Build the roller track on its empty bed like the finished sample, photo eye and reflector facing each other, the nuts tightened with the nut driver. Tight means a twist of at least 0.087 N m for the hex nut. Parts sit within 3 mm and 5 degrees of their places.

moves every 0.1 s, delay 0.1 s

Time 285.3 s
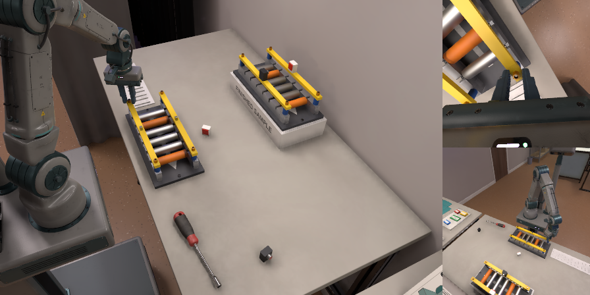C546 R425692487497600500400497507019e405577421

hold
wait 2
R500491499
R500480498
R500465499
R500455500
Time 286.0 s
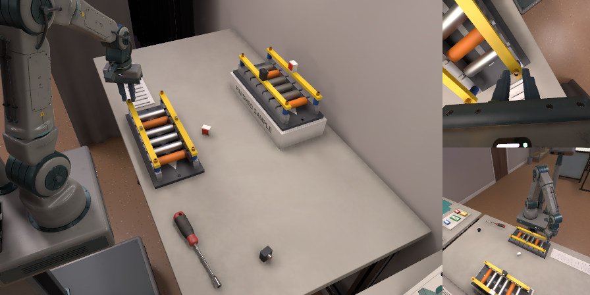C546 R425688486497600499400497506019e404576419

R500449500
R499450499
R499460499
R500474500
R500488500
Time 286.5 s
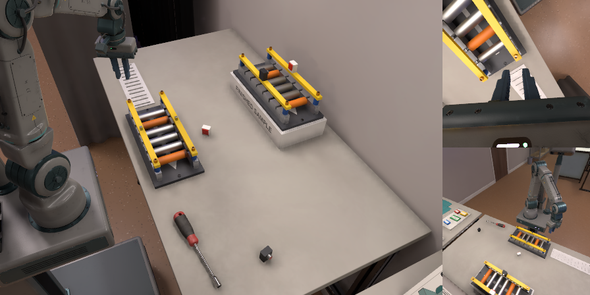C546 R425664486497600500400497506019e399573409

hold
hold
hold
B499500500
B490500500
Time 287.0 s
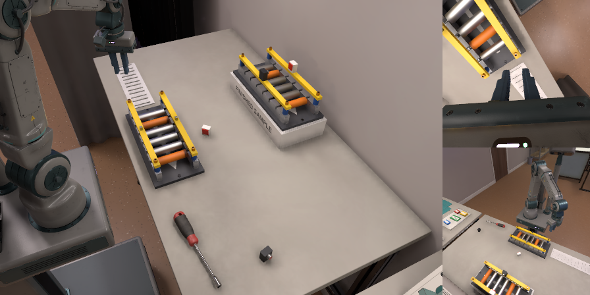C546 R425661486497600499400497506019e399573408

B475500500
B460500501
B455500502
B460500502
B474500502
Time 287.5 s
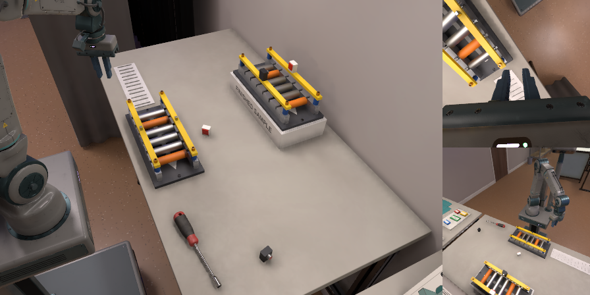C546 R411661479497600499400497506019e387573402

hold
hold
hold
hold
hold
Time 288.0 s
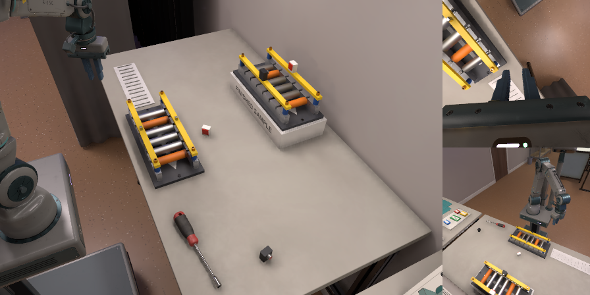C546 R407662478497600499400497505019e380573400

hold
R509502488 B500500500
R519504475499499500535
R530506458498497500500
R536508448496495500500
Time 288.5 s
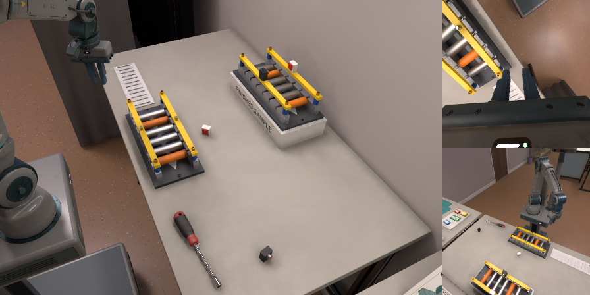C546 R412663471497600498400497505019e380572397

R539508442494493500500
R540508441493491500500
R541509441492490500500
R542508441491490499500
R541507441491489499500
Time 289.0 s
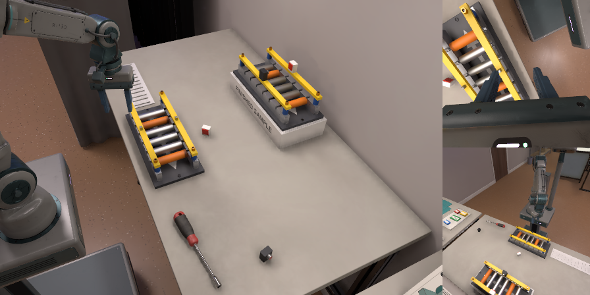C546 R432667442498599487400497491054e379571389

R540507441490488498500
R541507441490488498500
R542507441490488497500
R543508440490487497500
R543508439489487496500
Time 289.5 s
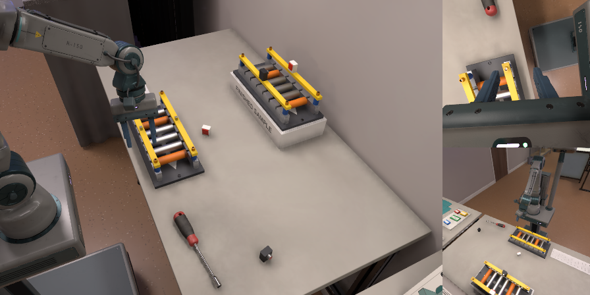C546 R453671413505596472404497471054e381571388

R543509440489487496500
R542510442490487495500
R541514444491488495500
R538518449493490496500
R527523466495494497500
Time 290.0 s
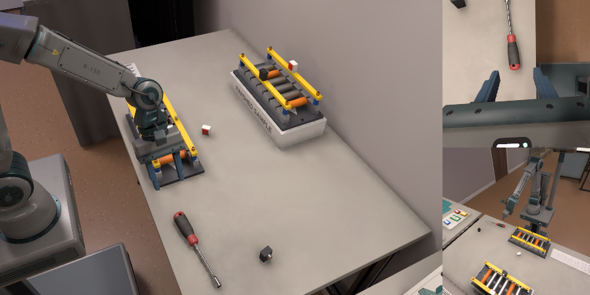C546 R474676383519589459413496451054e389572389

R514523483
R504515495
hold
hold
hold
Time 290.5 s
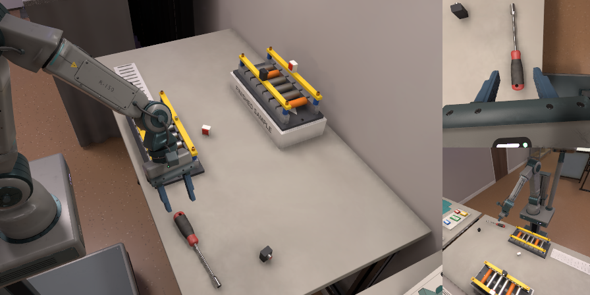C546 R480684376522588458414497449054e398574392

hold
hold
R500510500
R501521500
R502534500
R502541500500501500500
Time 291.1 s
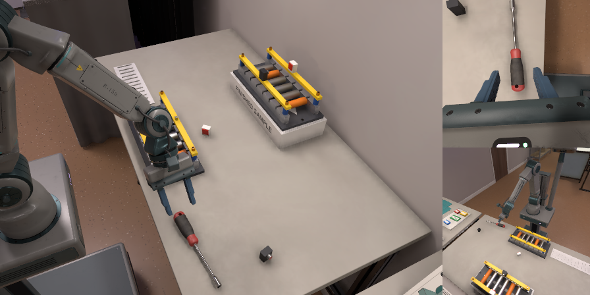C546 R480689376522588457414497449054e400575394

R501545500
R500542500
R499531500
R499520500
hold
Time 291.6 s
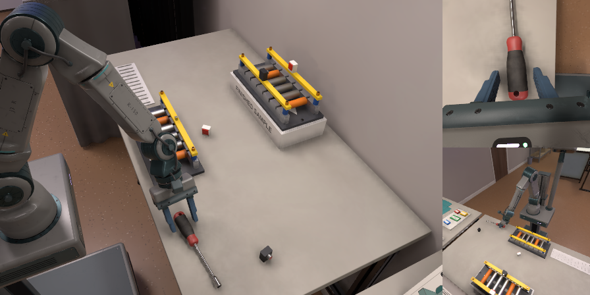C546 R480708376522588457414497449054e415583403

R500503500
hold
R500500500501500500460
R500500500500500500460
R500500499500500500460
R500500500500500500490
